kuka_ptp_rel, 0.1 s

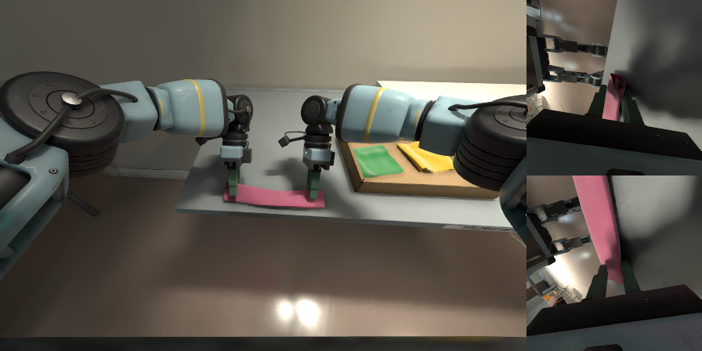R joints 126 17 -113 64 129 -97 -45, 515 -132 28, -58 4 -82, 81 -5 -58, 25. L joints 130 1 -131 51 -35 96 -57, 525 79 28, -58 4 -81, 81 -5 -58, 27. Torso joints 342. Base. Head 0 49. Camera 213 0 440, 66 0 -75, 0 -100 0

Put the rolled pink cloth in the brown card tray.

R: PTP_REL {A1 2.12, A2 1.64, A3 0.03, A4 4.54, A5 -2.26, A6 3.20, A7 2.40}
R: GRIP(40.7)
L: PTP_REL {A1 2.38, A2 2.03, A3 1.13, A4 5.25, A5 -2.78, A6 -3.95, A7 2.66}
L: GRIP(39.6)
SET_torso({t1 -3.8})
